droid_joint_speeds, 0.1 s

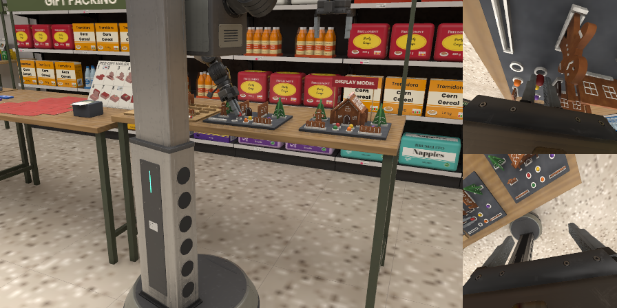R joints -30 141 33 126 -57 29 162, 422 -342 1248, 0 0 -100, 0 -100 0, 110. L joints 67 37 -108 108 -33 -20 70, 438 111 896, 13 -48 -87, 97 25 0, 16. Torso joints 885. Base. Camera -990 -1055 1285, 73 61 -31, 65 -76 0

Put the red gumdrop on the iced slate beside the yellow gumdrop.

[0.00, -0.01, 0.00, 0.00, 0.00, 0.00, -0.01, 0.00, -0.05, 0.00, -0.01, -0.05, 0.04, 0.00, -0.06, 0.91, 0.000, 0.000, 0.000, 0.00]
